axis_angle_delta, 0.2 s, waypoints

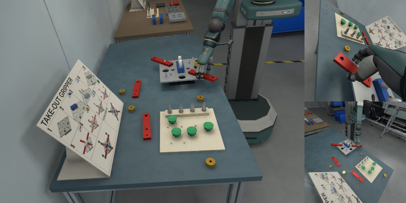R 574 -388 74, -1 0 -100, 79 -61 -1, 45, tips 15 17 124, 24 77 126, 6 77 125. Base. Camera 1542 -489 642, -79 -15 -59, -10 99 -11

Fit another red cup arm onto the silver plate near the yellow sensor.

position: 1.5 1.8 -0.1; rotation: -0.11 0.06 -0.99 0.9; gripper: 4.5; thumb: 0.0 0.0 0.0; index: 0.0 0.0 0.0; middle: 0.0 0.0 0.0
base: 0.0 0.0 0.0
